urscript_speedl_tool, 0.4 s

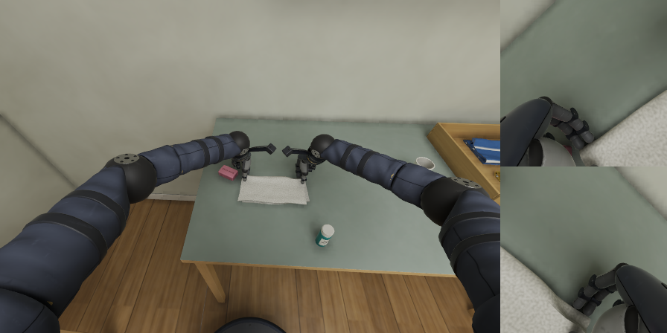R 198 648 514, 0 97 -24, -2 24 97, 25, tips 15 27 124, 24 67 126, 6 67 125, -10 40 66, -22 39 59. L -19 645 525, -1 97 -24, -5 -24 -97, 25, tips 15 -27 125, 23 -67 125, 6 -67 125, -10 -40 66, -22 -39 59. Base. Head 0 49. Camera 678, 0 75 66, 100 0 0

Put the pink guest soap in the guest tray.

speedl(in_tool([0.001, -0.008, -0.061, -0.10, -0.02, -0.06]), a=5) # right
rq_move(177) # right
set_thumb([0.000, -0.004, 0.000]) # right
set_index([0.000, 0.004, 0.000]) # right
set_middle([0.000, 0.004, 0.000]) # right
set_ring([0.000, 0.000, 0.000]) # right
set_little([0.000, 0.000, 0.000]) # right
speedl(in_tool([0.000, 0.011, -0.056, 0.10, -0.01, 0.00]), a=5) # left
rq_move(178) # left
set_thumb([0.000, 0.005, 0.001]) # left
set_index([-0.001, -0.006, -0.001]) # left
set_middle([0.000, -0.007, 0.000]) # left
set_ring([0.000, 0.000, 0.000]) # left
set_little([0.000, 0.000, 0.000]) # left
set_base([0.000, 0.000, 0.000])
set_head([0.00, 0.00])
